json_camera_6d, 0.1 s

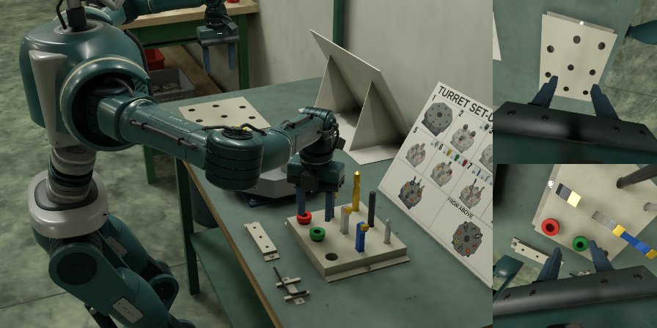R 147 103 1298, 4 88 48, 90 18 -40, 50. L -77 -283 1769, 4 88 47, -94 19 -27, 61. Base. Camera 798, -4 -88 -47
{"right": {"position": [0.147, 0.103, 1.298], "rotation": [0.435, -0.443, 0.784, 0.900, 0.178, -0.398], "gripper": 0.050}, "left": {"position": [-0.077, -0.283, 1.769], "rotation": [0.326, 0.435, -0.839, -0.945, 0.189, -0.269], "gripper": 0.061}, "base": [0.000, 0.000, 0.000]}

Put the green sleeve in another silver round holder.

{"right": {"position": [0.154, 0.135, 1.302], "rotation": [0.436, -0.442, 0.784, 0.899, 0.175, -0.401], "gripper": 0.050}, "left": {"position": [-0.077, -0.283, 1.769], "rotation": [0.326, 0.436, -0.839, -0.944, 0.190, -0.268], "gripper": 0.061}, "base": [0.000, 0.000, 0.000]}
